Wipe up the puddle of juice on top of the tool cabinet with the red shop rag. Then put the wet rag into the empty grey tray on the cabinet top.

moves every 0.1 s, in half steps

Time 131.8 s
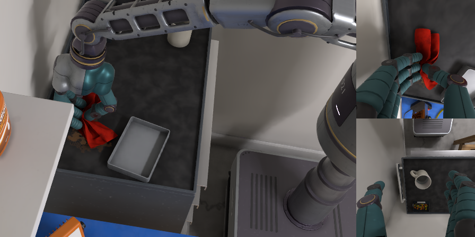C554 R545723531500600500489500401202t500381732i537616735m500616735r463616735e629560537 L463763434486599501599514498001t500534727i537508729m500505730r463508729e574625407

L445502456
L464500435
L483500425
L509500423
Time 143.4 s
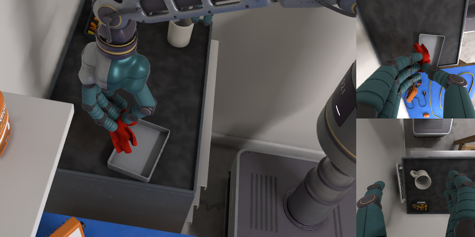C554 R546723531500600500489500401202t500381732i537616735m500616735r463616735e629560537 L491730413500600500597500475001t500534727i537508729m500505730r463508729e589592386

hold
hold
hold
hold
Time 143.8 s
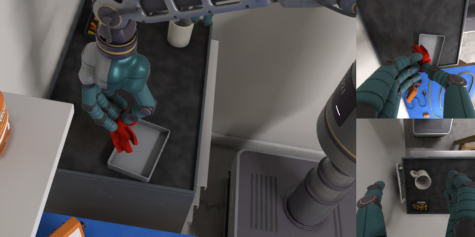C554 R546723531500600500490500401202t500381732i537616735m500616735r463616735e629560537 L491730413500600500597500475001t500534727i537508729m500505730r463508729e589592386

hold
hold
hold
hold
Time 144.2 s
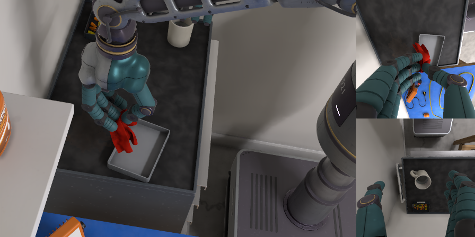C554 R546723531500600500490500401202t500381732i537616735m500616735r463616735e629560537 L491730413500600500597500475001t500534727i537508729m500505730r463508729e589592386

hold
hold
hold
hold
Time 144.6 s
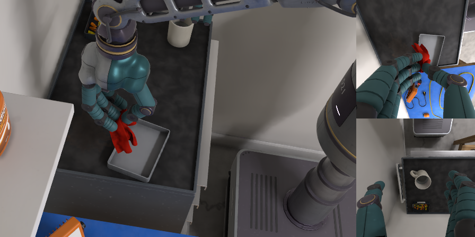C554 R546723531500600500490500401202t500381732i537616735m500616735r463616735e629560537 L491730413500600500597500475001t500534727i537508729m500505730r463508729e589592386

hold
hold
hold
hold
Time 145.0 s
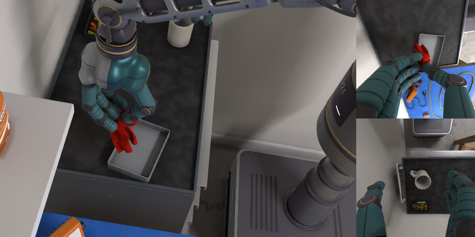C554 R546723531500600500490500401202t500381732i537616735m500616735r463616735e629560537 L491730413500600500597500475001t500534727i537508729m500505730r463508729e589592386

hold
hold
hold
hold
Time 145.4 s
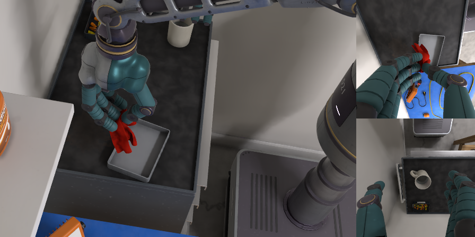C554 R546723531500600500490500401202t500381732i537616735m500616735r463616735e629560537 L491730413500600500597500475001t500534727i537508729m500505730r463508729e589592386

hold
hold
hold
hold
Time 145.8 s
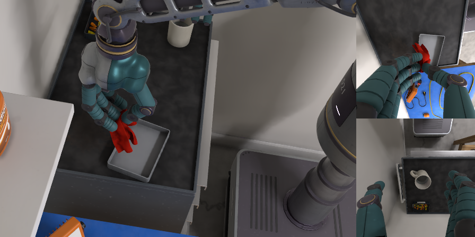C554 R546723531500600500490500401202t500381732i537616735m500616735r463616735e629560537 L491730413500600500597500475001t500534727i537508729m500505730r463508729e589592386

hold
L523496499500504500500
L544498497500508500500
L559510495500510500500
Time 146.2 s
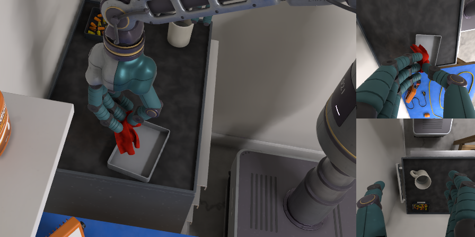C554 R545723531500600500490500401202t500381732i537616735m500616735r463616735e629560537 L495730413500600500596500472001t500534727i537508729m500505730r463508729e591590385

L560526494500510500500
L542546496
R500498500 L519558499
L504562498501500497500
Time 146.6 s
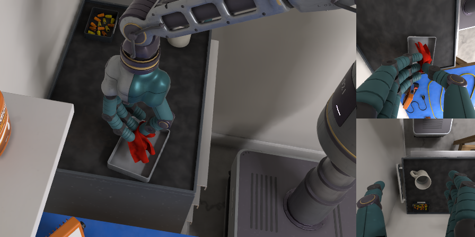C554 R546723531500600500489500401202t500381732i537616735m500616735r463616735e629561537 L503740413499600500595500468001t500534727i537508729m500505730r463508729e592588384

L504562498
L507552497
L513544499
L513536499
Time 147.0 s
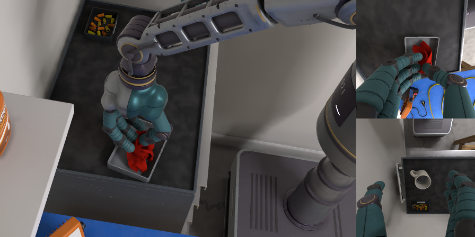C554 R545723531500600500490500401202t500381732i537616735m500616735r463616735e629560537 L504751412501600500595499468001t500534727i537508729m500505730r463508729e588595384

L511532500
L506518500
L502504499
hold
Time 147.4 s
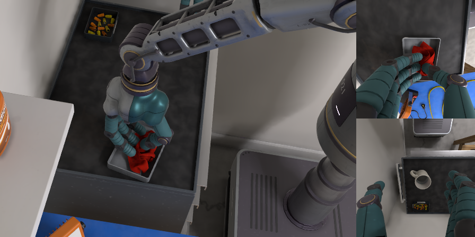C554 R545723531500600500490500401202t500381732i537616735m500616735r463616735e629560537 L505756412500600500595500468001t500534727i537508729m500505730r463508729e587597384

hold
Li500499500r500499500
Lt500502501i500487503m500491501r500487503
Lt500508503i500474504m500469504r500474504
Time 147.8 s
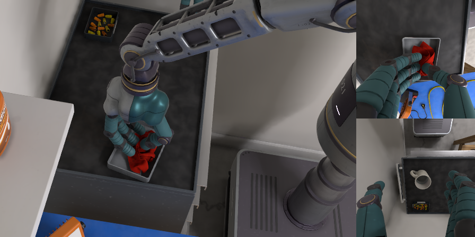C554 R545723531500600500490500401202t500381732i537616735m500616735r463616735e629561537 L505756412500600500595500468005t500535727i537502730m500501730r463502730e587597384

Lt500513505i500453506m500460504r500456505
Lt500512504i500464504m500468503r500465503
Lm500477501
Li500486500m500485500r500485501
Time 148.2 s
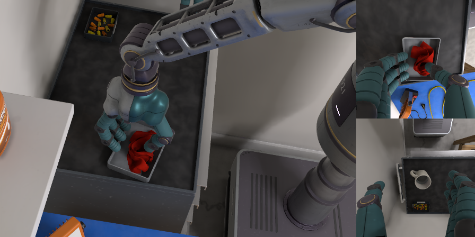C554 R545723531500600500490500401202t500381732i537616735m500616735r463616735e629561537 L505756412500600500595500468056t500547732i537463735m500462734r463464734e587597384

Lm500490500
hold
Lr500497500
hold
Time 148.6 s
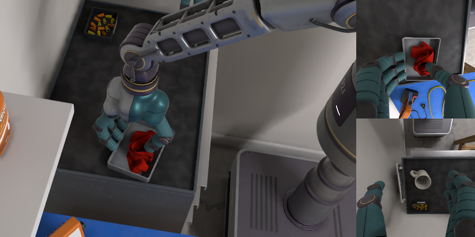C554 R545723531500600500490500401202t500381732i537616735m500616735r463616735e629561537 L505756412500600500595500468064t500547732i537455735m500455734r463456735e587597384

hold
L503492501
L503472501
L503446501
